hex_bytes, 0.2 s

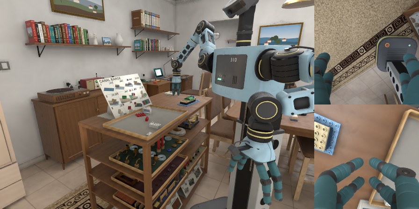R 145 296 1354, -1 100 -3, -29 -3 -96, 8, tips 18 -12 131, 19 12 131, -19 12 131, -19 -12 131. L 266 351 425, 0 100 0, -31 0 95, 112, tips 19 66 131, 19 -66 131, -19 -66 131, -19 66 131. Base. Camera 421, 0 27 96, 100 2 0

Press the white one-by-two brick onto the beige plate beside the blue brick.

79194C8087FD806651E478007F380080081680080080D8028007EA80180B801803800800800000800800800800800800800800800800800800800800800
